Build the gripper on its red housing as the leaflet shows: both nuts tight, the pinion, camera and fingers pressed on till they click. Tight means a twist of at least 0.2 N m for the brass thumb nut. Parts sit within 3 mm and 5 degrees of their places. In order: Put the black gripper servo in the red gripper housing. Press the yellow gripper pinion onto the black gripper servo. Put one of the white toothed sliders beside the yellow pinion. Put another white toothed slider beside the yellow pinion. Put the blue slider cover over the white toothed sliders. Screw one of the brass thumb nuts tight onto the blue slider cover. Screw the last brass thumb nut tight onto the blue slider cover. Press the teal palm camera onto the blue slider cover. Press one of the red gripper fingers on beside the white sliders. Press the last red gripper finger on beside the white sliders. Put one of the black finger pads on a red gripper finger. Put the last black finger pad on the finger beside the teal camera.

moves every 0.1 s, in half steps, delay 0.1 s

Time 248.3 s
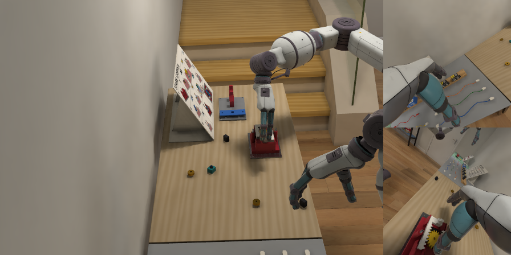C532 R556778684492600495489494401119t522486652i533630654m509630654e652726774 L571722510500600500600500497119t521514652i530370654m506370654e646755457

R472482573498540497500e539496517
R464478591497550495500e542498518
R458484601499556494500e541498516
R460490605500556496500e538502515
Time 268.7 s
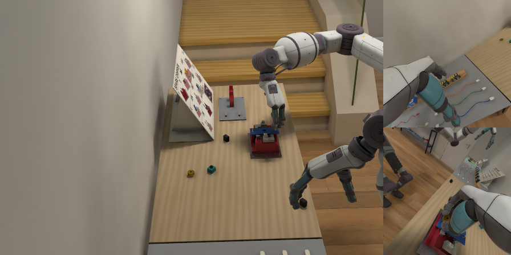C532 R569781695500600500506500400016t522538653i534574654m509576654e658734778 L571722511500600500600500497119t521514652i530370654m506370654e646755457

R502504499
R504506500500500504500
R503508501
R500508500
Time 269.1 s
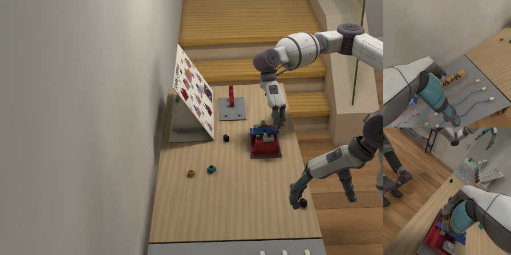C532 R569782695498600499506500400016t522538653i534574654m509576654e659734778 L571722511500600500600500497119t521514652i530370654m506370654e646755457

R497510499
R498510501
R500510500
R502508499t501512498i499494499m500494498
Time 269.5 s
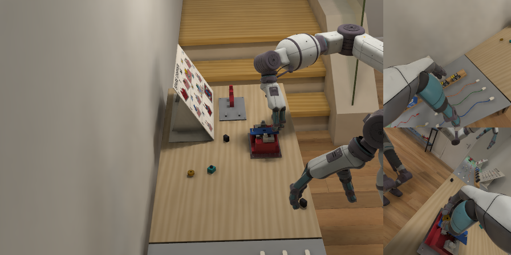C532 R569784695498600499506500400016t522538653i534574654m509576654e660735778 L571722511500600500600500497119t521514652i530370654m506370654e646755457

R499506498t501511498i499495499m500495498
Rt501512497m499494498
R500500500t501514496i499494498
hold
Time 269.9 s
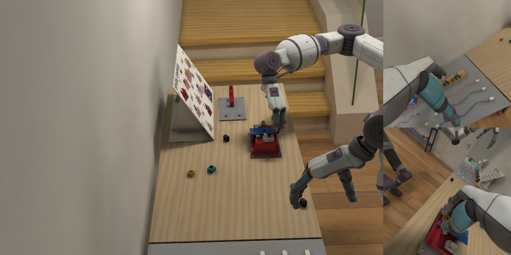C532 R569784695497600499506500400016t522538654i534573655m509575654e660735778 L571722511500600500600500497119t521514652i530370654m506370654e646755457

hold
Rm500493497
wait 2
R499502498498540501500t501512497i498495498m500495498
R497502499497580499500t501514496i498494498m500494497
R500500500496588500500m500495498
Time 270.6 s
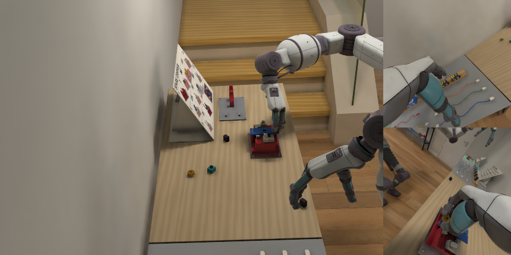C532 R569785695498600500494500400016t522537654i534573655m509574654e663735779 L571722510500600500600500497119t521514652i530370654m506370654e646755457

R500500500497580502500
R497500499498572501500t501510498i499495499m500496499e546494513
R493502495499544498500t501503499i500498499m500498499
R488504491501514497500t501500500i500501500m500500499
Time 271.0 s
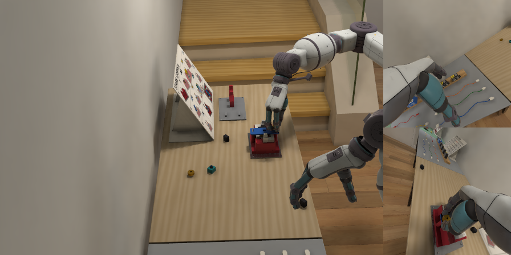C532 R569784695499600500438499422016t522538654i534573655m509575654e675735783 L571722511500600500600500497119t521514652i530370654m506370654e646755457

R484506488t500501500m500501500
R486506483500498500500t500502499i500503500m500503500
R494506473500488500500m500503501
R503506464498478501500t500507498i500504500m500504500
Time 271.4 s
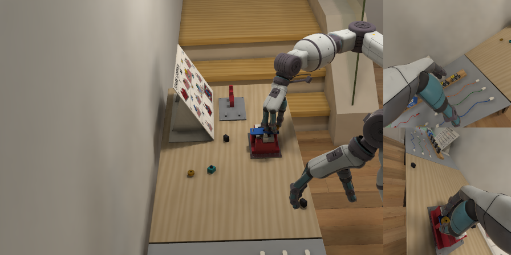C532 R567785693500600500433500426027t522528655i534574655m509576654e672735782 L571721511500600500600500497119t521514652i530370654m506370654e646755457

R504504459498474501500t501508498i500508500m500507500e476496493
R500502459498472501500t501509498i500511501m500512501
R490500466500472500500t498506497i500512500m500513501
R485500476500472500500t497498498i500511500m500512501
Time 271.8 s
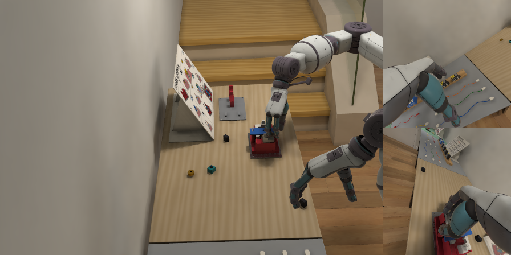C532 R568785685500600500447500415036t524527654i534582655m509583654e666734781 L571721511500600500600500497119t521514652i530370654m506370654e646755457

R483500489500472500500t497490499i500511500m500510500
R480500497500472500500t497487500i500509500m500507500
R481500506500472500500t495486500i500505500
R483502514500472500500t493485500
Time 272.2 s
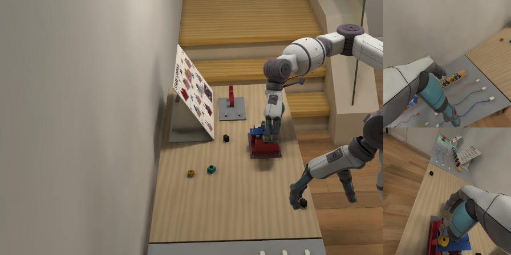C532 R565785681500600500465500406049t525527652i534596655m509597655e658735777 L571722510500600500600500497119t521514652i530370654m506370654e646755457

R490504519499472498500t493483501e485500494
R499506523499472498500t495482501e488498495
R511506524500474500500t499484501
R521502518500474500500t502491500
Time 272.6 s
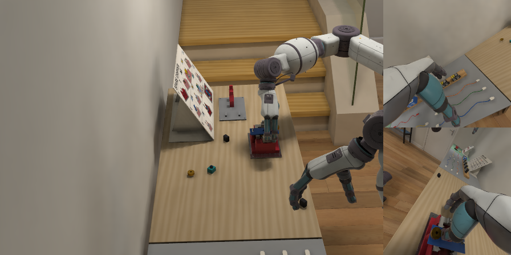C532 R563785684500600500485500401063t517515652i534598655m509598655e654735776 L571722510500600500600500497119t521514652i530370654m506370654e646755457

R529498511500474500500t503500501
R532498508500476500500t503508501
R533500502501484497500t503510501
R529502495501494497500t503511500
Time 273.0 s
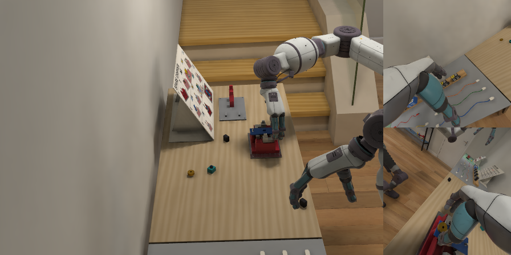C532 R568785688499600500504500400070t519508653i534598655m509598655e655736776 L571722511500600500600500497119t521514652i530370654m506370654e646755457

R524500485t504512500
R518500479t504514500
R504498475t502515500
R490498474t500513500
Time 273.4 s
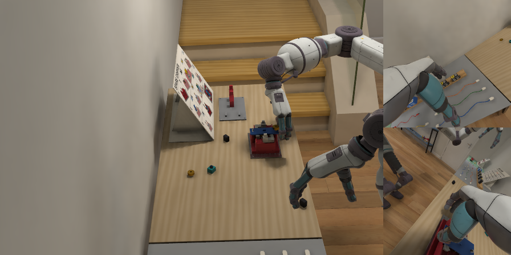C532 R574786686500600500506500400064t523513653i534598655m509598655e657737777 L571721511500600500600500497119t521514652i530370654m506370654e646755457

R478500478t498508499e475494489
R472500486t495504499
R469500497t494499500
R469502506t493495500
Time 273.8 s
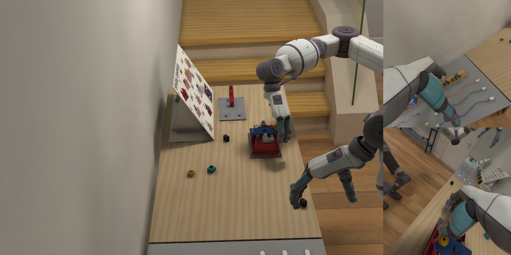C532 R571785681500600500506500400050t527528653i534598655m509598655e653736775 L571722510500600500600500497119t521514652i530370654m506370654e646755457

R474504515t493491501
R479504521t495489501
R493502524t497487501
R506500524t500487500
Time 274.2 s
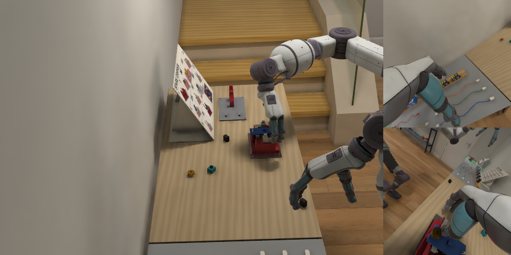C532 R565785683501600500506500400051t518526653i534598655m509598655e650736774 L571722510500600500600500497119t521514652i530370654m506370654e646755457

R517500518t502490500
R525500511t505493500
R530500504t507497501
R532500496t509501501e525494511
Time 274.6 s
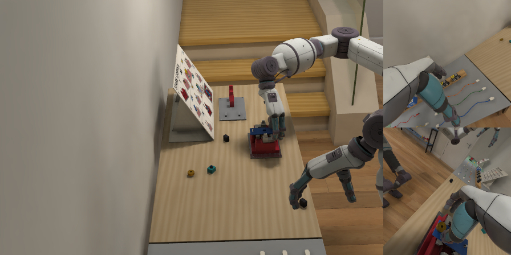C532 R568786687500600500507500400066t514512652i534598655m509598655e654737776 L571722511500600500600500497119t521514652i530370654m506370654e646755457

R527500487t509506501
R518500479t506509500
R504500475t503510500
R493500474t500509500
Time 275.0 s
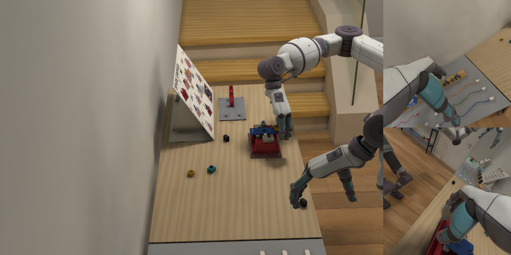C532 R574786686500600500506500400067t525511653i534598655m509598655e657736777 L571721511500600500600500497119t521514652i530370654m506370654e646755457

R479500479t497509500
R472500486
R466500496t491504499
R464502506t489499500
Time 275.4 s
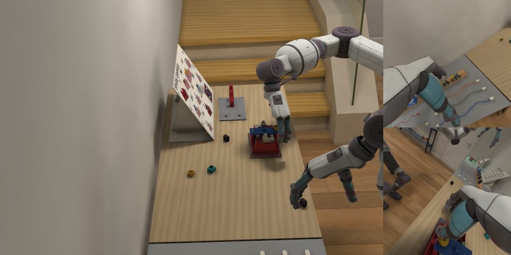C532 R571785681501600500506500400055t531523653i534598655m509598655e653736775 L571721511500600500600500497119t521514652i530370654m506370654e646755457

R472504516t488494500
R483504523t491490500e500494500
R497502524t494489500
R508498523t498491500
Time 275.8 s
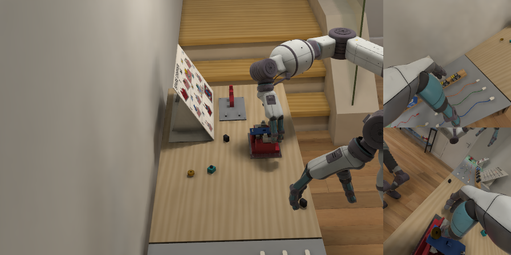C532 R565786683501600500506500400054t518524652i534598655m509598655e650736774 L571722510500600500600500497119t521514652i530370654m506370654e646755457

R520500519t501493501
R526500513t504496501
R530500504t507498501
R532500496t509502501
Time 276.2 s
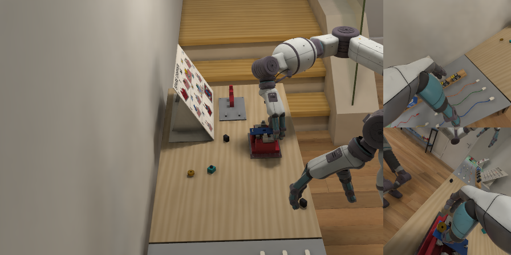C532 R568786688500600500507500400065t512513653i534598655m509598655e654736776 L571722511500600500600500497119t521514652i530370654m506370654e646755457

R527500487t511506501
R518498479t509510501
R504498475t505511500
R493500474t501511499
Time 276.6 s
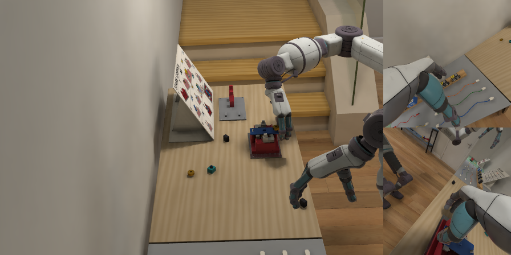C532 R574785686500600500506500400067t524510654i534598655m509598655e657736777 L571721511500600500600500497119t521514652i530370654m506370654e646755457

R479502479t498508499
R472500486t495507499
R466502496t492503500e475494489
R463502504t489498500
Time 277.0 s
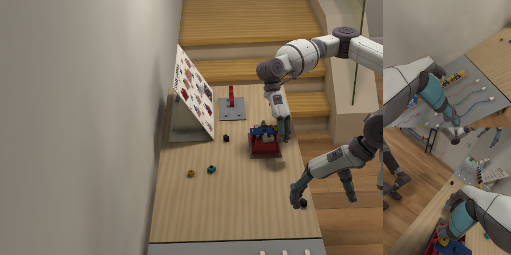C532 R571785681501600500506500400054t531524653i534598655m509598655e653737775 L571721511500600500600500497119t521514652i530370654m506370654e646755457

R471504514t489493501
R483504523t491490501
R497502524t496490501
R508500523t499491500
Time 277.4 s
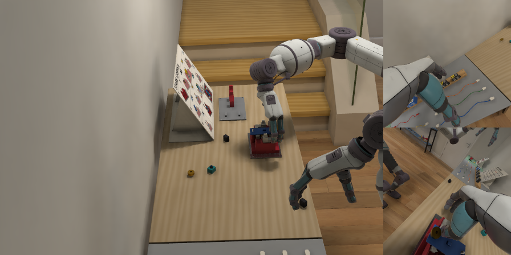C532 R565786683501600500506500400053t518524653i534598655m509598655e650736774 L571722510500600500600500497119t521514652i530370654m506370654e646755457

R519500517t501493500
R525500511t504495500
R519500505t507498500
Rt509501501
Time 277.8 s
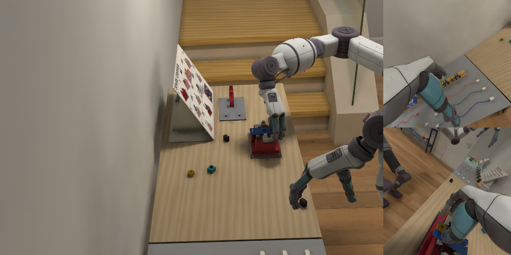C532 R568786688500600500507500400065t513513653i534598655m509598655e654736776 L571722511500600500600500497119t521514652i530370654m506370654e646755457

Rt509505501
Rt508507501
Rt507509500
Rt506510500
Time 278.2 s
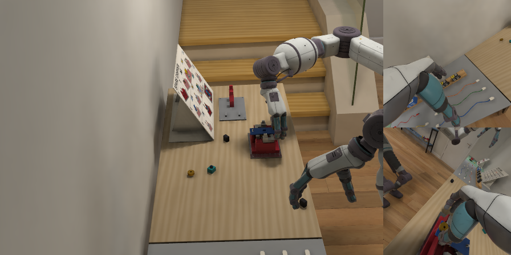C532 R569786688500600500507500400068t520510653i534598655m509598655e655737776 L571722511500600500600500497119t521514652i530370654m506370654e646755457

Rt505512500
Rt504512500
Rt503514500
Rt503514499
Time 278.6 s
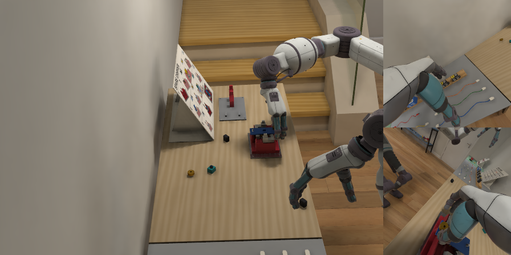C532 R569786688500600500507500400066t523511653i534598655m509598655e655737776 L571722511500600500600500497119t521514652i530370654m506370654e646755457

Rt503515499
R511498491t502516499
R524498489t502517499
R526500481t502518499
R520500475
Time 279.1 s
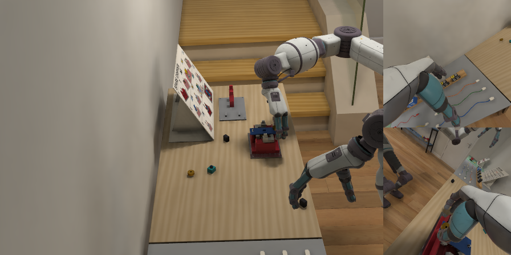C532 R571786688500600500506500400064t524514653i534598655m509598655e657737777 L571722511500600500600500497119t521514652i530370654m506370654e646755457

R507498471t500519498
R498498467t501523498
R487498468t500527497e475494489
R477496471t499531497
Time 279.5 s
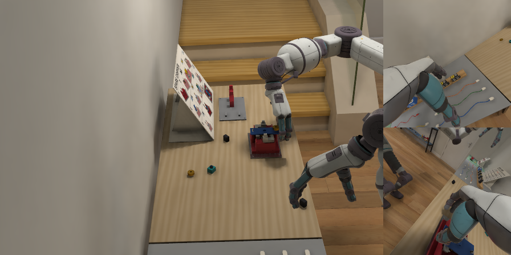C532 R573786685500600501506501400072t524505653i534598655m509598655e656737777 L571721511500600500600500497119t521514652i530370654m506370654e646755457

R469496476t496536496
R465496483t493540496
R469496490t491541495
R469498501t483530495
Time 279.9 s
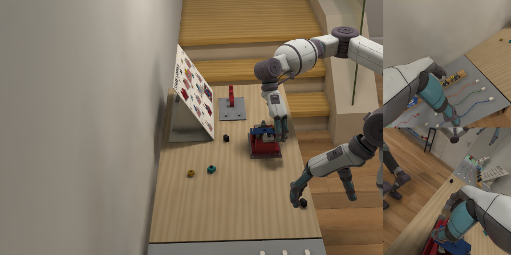C532 R569786684501600501504501400062t541516653i534598655m509598655e652736775 L571721511500600500600500497119t521514652i530370654m506370654e646755457

R482506517t485504499
R504504523t494482504
R519498522t498476505
R526496513t502479503
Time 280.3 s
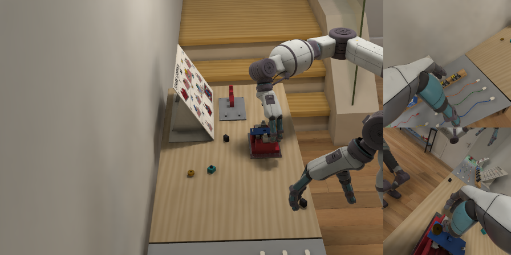C532 R565786685501600500506500400039t520538650i534598655m509598655e651737774 L570722510500600500600500497119t521513652i530370654m506370654e646755457

R531500506t508480503
R535500501t512483502e525494511
R536500494t517492502e518492508
R529498482t518503501
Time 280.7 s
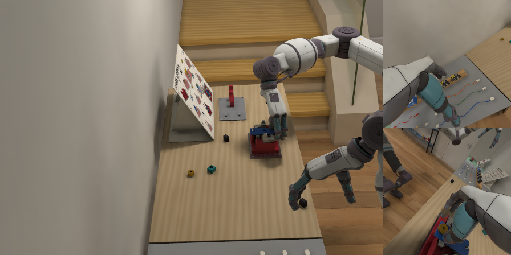C532 R570786687500600500507500400069t511509652i534598655m509598655e655736776 L570722510500600500600500497119t521513652i530370654m506370654e646755457

R513500474t512507500
R495500475t504507500
R482502480t495506500
R474502487t493505500
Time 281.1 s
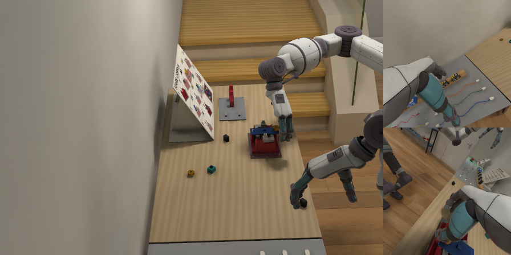C532 R573785683500600500506500400065t529513653i534598655m509598655e656736776 L571722510500600500600500497119t521514652i530370654m506370654e646755457

R470502496
R464502502
R466502512t486496500
R474504524t484492500
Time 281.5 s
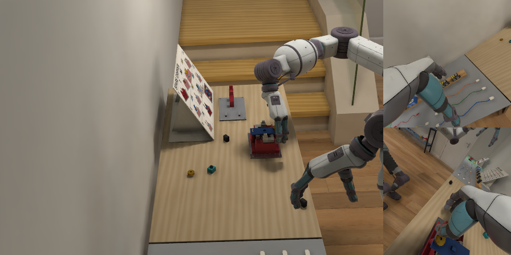C532 R568785681501600500505500400052t532526653i534598655m509598655e651736774 L572721510500600500600500497119t521514652i530370654m506370654e646755457

R489506529t487488500
R504502528t492488500
R516502521t496492500
R524500514t500495500e528494514
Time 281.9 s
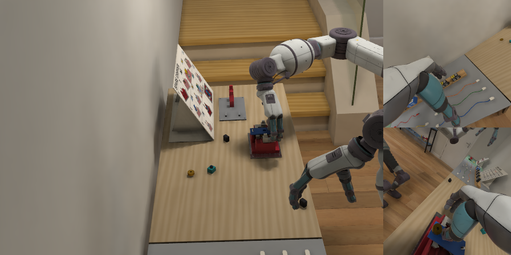C532 R566786686500600500506500400060t514518653i534598655m509598655e651737774 L571722511500600500600500497119t521514652i530370654m506370654e646755457

R519500510t504498500
Rt507500501
Rt508503501
Rt509504501
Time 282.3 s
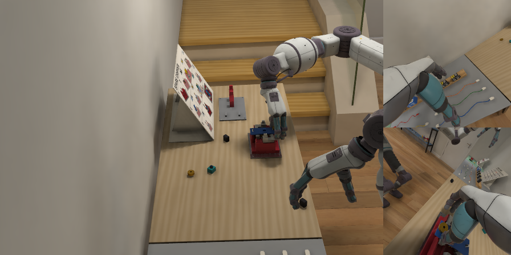C532 R569786688500600500506500400066t513511652i534598655m509598655e655736776 L571722511500600500600500497119t521514652i530370654m506370654e646755457

Rt509506501
Rt509508500
Rt508509500
Rt507510500
